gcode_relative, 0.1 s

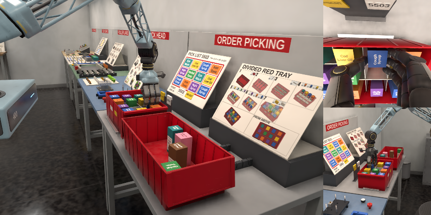R 663 481 131, 1 -3 -100, 13 -99 3, 47, tips 0 -36 176, 30 34 178, 0 35 178, -30 28 177. Base. Camera 380 -726 508, 27 91 -31, 96 -28 2

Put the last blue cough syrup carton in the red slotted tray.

G91 G1 X0.0 Y0.2 Z-0.6 A0.0 B0.0 C0.0 S33.0
M100 (thumb) 0.0 -3.5 0.5
M100 (index) 0.0 2.5 0.5
M100 (middle) 0.0 3.5 0.5
